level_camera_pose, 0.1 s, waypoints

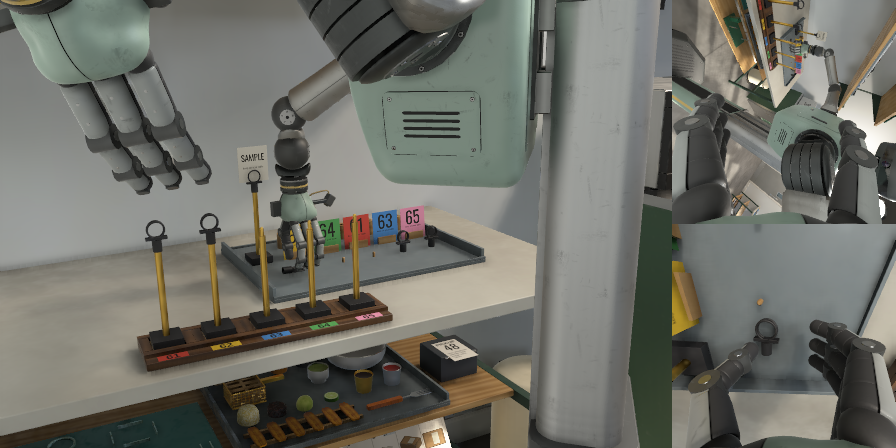R -98 476 1457, 1 100 -1, 56 -2 -83, 59, tips 0 -39 145, 23 37 146, 0 37 147, -23 37 146. L -132 32 532, 18 47 86, -9 -87 49, 126, tips 0 76 145, 23 -74 147, 0 -74 147, -23 -74 147. Base. Camera 527, -1 27 96, 100 3 0
R476619614501600499556498417059t500500500i500500500m500500500r500500500 L467508383518547586491413549126t500500500i500500500m500500500r500500500 B500500500

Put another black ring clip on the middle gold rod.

R471618616500600500551500414059i500501500r500499500 L467508383517548586492414550126 B500501500
